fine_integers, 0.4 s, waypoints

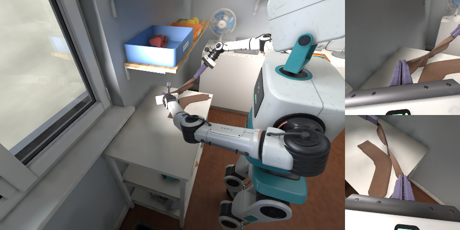R 490 -563 908, 54 35 -77, 54 -84 0, 3. L 635 -268 909, 50 -76 -41, -84 -55 1, 2. Base. Camera 254 578 1545, 27 -70 -66, -94 -34 -2
49031,-56340,90787,-26732,-7901,-9650,304,63529,-26766,90929,20017,-10754,12940,189,0,0,0

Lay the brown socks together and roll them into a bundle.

41053,-51992,85364,-27124,-7906,-8939,227,55023,-23208,85188,24099,-9210,11560,0,-1,-2,4
